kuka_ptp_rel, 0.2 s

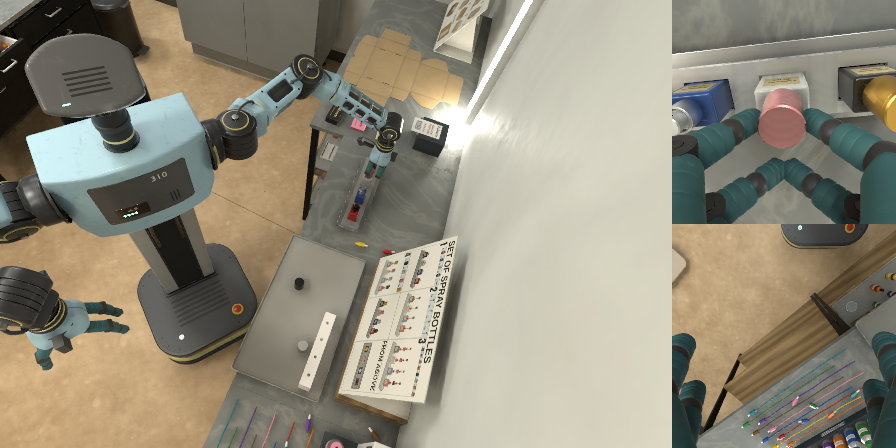R joints -20 131 45 122 132 -85 -38, 357 -201 399, 0 0 -100, 0 100 0, 112, tips 19 -66 131, 19 66 131, -19 66 131, -19 -66 131. L joints 89 123 -114 78 -83 66 77, 122 697 102, 1 -2 -100, -55 84 -2, 22, tips 19 18 131, 19 -21 131, -19 -5 127, -19 6 127. Torso joints 725. Base. Camera 711 15 1198, -37 35 -86, 51 85 13

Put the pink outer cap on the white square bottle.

L: PTP_REL {A1 0.29, A2 -0.33, A3 -0.93, A4 -0.43, A5 0.20, A6 -0.66, A7 -0.16}
L: GRIP(7.4)
